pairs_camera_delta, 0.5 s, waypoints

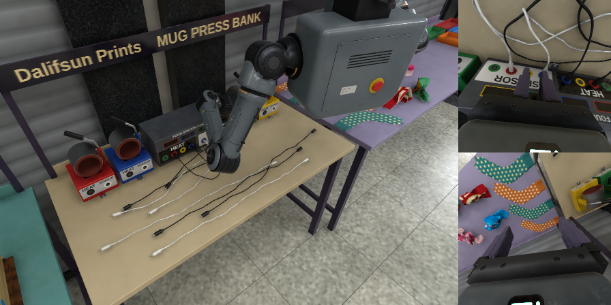R 550 -678 1355, 0 75 66, -96 19 -22, 94. L -66 -85 1354, -21 53 82, -79 40 -46, 23. Base. Camera 1730, 0 -75 -66

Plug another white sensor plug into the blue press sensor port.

L: position x=-124 y=+91 z=-115 rotation rx=-2.2 ry=-14.1 rz=-15.4
